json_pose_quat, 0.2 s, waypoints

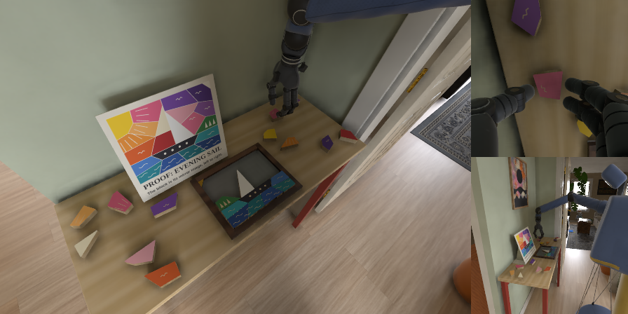R 918 -154 56, 0 0 -100, -98 -22 0, 43, tips 0 -34 177, 15 32 178, -15 32 178. Base. Camera 308 216 629, 57 -21 -80, -26 -96 7
{"arm": {"position": [0.918, -0.154, 0.056], "rotation": [0.001, 0.780, -0.626, -0.002], "gripper": 0.043, "thumb": [0.000, -0.034, 0.177], "index": [0.015, 0.032, 0.178], "middle": [-0.015, 0.032, 0.178]}, "base": [0.000, 0.000, 0.000]}

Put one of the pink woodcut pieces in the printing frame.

{"arm": {"position": [0.919, -0.155, 0.052], "rotation": [0.000, 0.779, -0.627, -0.001], "gripper": 0.056, "thumb": [0.000, -0.041, 0.177], "index": [0.015, 0.039, 0.178], "middle": [-0.015, 0.039, 0.178]}}
